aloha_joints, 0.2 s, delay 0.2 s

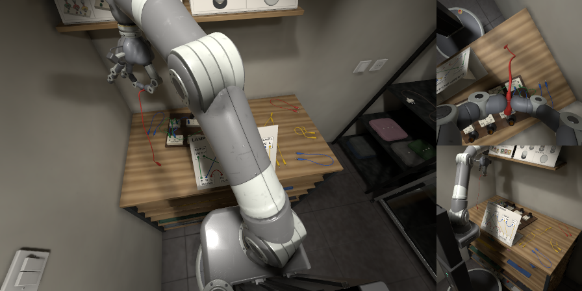R joints -32 32 -7 58 -26 116 -68, 579 324 472, -15 10 -98, 56 83 0, 3, tips 0 -15 157, 30 128 154, 0 12 159, -30 126 156. Torso joints 838. Base. Head -9 55. Camera 11 145 876, 56 -9 -82, -16 -99 0
[-0.556, 0.565, -0.122, 1.019, -0.457, 2.024, -1.194, 0.02, 0.000, -0.015, 0.157, 0.030, 0.128, 0.154, 0.000, 0.012, 0.159, -0.030, 0.126, 0.156, 0.838, 0.000, 0.000, 0.000, -0.163, 0.961]

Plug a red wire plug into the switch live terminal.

[-0.556, 0.565, -0.122, 1.020, -0.457, 2.025, -1.195, 0.00, 0.000, -0.007, 0.152, 0.030, 0.128, 0.153, 0.000, -0.001, 0.152, -0.030, 0.126, 0.156, 0.838, 0.000, 0.000, 0.000, -0.162, 0.961]
